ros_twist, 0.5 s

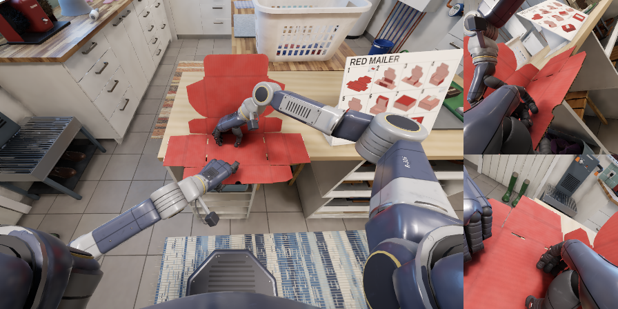R 521 13 917, -10 1 -100, 18 98 -1, 45, tips 15 17 124, 21 77 125, 4 77 123, -12 81 121, -28 83 109. L 385 7 890, 32 -29 -90, -66 61 -44, 26, tips 16 -19 106, 16 -75 107, 6 -44 75, -10 -40 67, -22 -39 60. Base. Head 0 54. Camera 102 0 1425, 58 0 -81, 0 -100 0

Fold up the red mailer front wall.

right_twist: {linear: {x: 0.000, y: 0.000, z: 0.000}, angular: {x: 0.00, y: 0.00, z: 0.00}}
right_gripper: {position: 0.062}
right_thumb: {thumb_x: 0.000, thumb_y: -0.005, thumb_z: -0.001}
right_index: {index_x: 0.002, index_y: 0.006, index_z: -0.001}
right_middle: {middle_x: -0.001, middle_y: 0.008, middle_z: 0.003}
right_ring: {ring_x: 0.000, ring_y: 0.000, ring_z: 0.000}
right_little: {little_x: 0.000, little_y: 0.000, little_z: 0.000}
left_twist: {linear: {x: 0.014, y: -0.001, z: 0.049}, angular: {x: 0.00, y: 0.00, z: 0.00}}
left_gripper: {position: 0.026}
left_thumb: {thumb_x: 0.000, thumb_y: 0.000, thumb_z: 0.000}
left_index: {index_x: 0.000, index_y: 0.000, index_z: 0.000}
left_middle: {middle_x: 0.000, middle_y: 0.000, middle_z: 0.000}
left_ring: {ring_x: 0.000, ring_y: 0.000, ring_z: 0.000}
left_little: {little_x: 0.000, little_y: 0.000, little_z: 0.000}
cmd_vel: {linear: {x: 0.000, y: 0.000}, angular: {z: 0.000}}
head: {pan: 0.00, tilt: 0.00}
